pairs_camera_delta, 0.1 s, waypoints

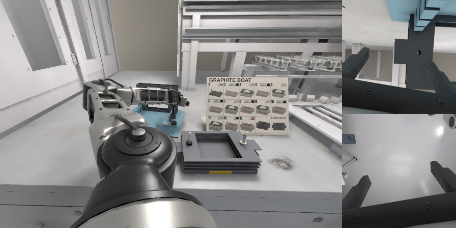R 244 490 -423, 0 88 47, -23 -46 86, 110. L 45 -73 807, 22 0 98, -94 -28 21, 104. Base. Head 77 28. Camera 1259, 0 -88 -47

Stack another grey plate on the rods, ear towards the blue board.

R: position x=-1 y=+0 z=+0 | L: position x=-15 y=+0 z=+22 rotation rx=-0.7 ry=-2.0 rz=-9.8 | base forward=+0 left=+0 turn_left=+0.0 | head pan=-0.1 tilt=+0.0
